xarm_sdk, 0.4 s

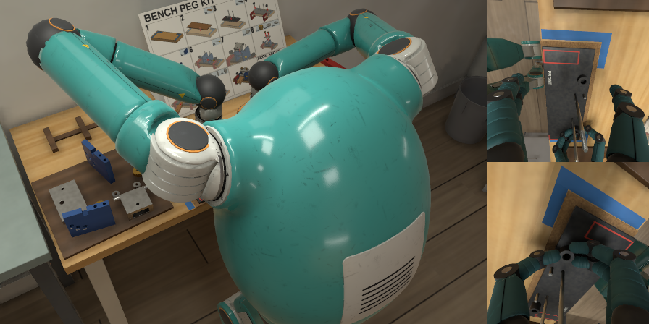R 294 -92 15, -3 2 -100, -88 -47 2, 13, tips 0 -18 130, 12 10 131, -12 12 131. L 266 73 70, 2 1 -100, 100 -2 2, 126, tips 0 75 145, 12 -74 147, -12 -74 147. Base. Camera -391 417 934, 54 -37 -75, -53 -85 3
right.set_servo_cartesian([294.4, -91.9, 14.8, 178.9, 2.2, -61.9])
right.set_gripper_position(85)
right.move_thumb(0.0, -18.3, 130.1)
right.move_index(11.5, 10.3, 130.9)
right.move_middle(-11.5, 12.4, 131.0)
left.set_servo_cartesian([266.2, 72.8, 69.8, 178.8, -0.5, 88.7])
left.set_gripper_position(850)
left.move_thumb(0.0, 74.7, 145.5)
left.move_index(11.5, -73.9, 146.7)
left.move_middle(-11.5, -73.7, 146.7)
base.move(0.0, 0.0, 0.0)

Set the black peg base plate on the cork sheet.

right.set_servo_cartesian([294.5, -91.8, 14.8, 178.9, 2.2, -61.9])
right.set_gripper_position(80)
right.move_thumb(0.0, -19.8, 130.1)
right.move_index(11.5, 10.9, 131.0)
right.move_middle(-11.5, 13.5, 130.6)
left.set_servo_cartesian([266.1, 72.9, 69.8, 178.7, -0.5, 88.7])
left.move_index(11.5, -73.8, 146.8)
left.move_middle(-11.5, -73.6, 146.8)
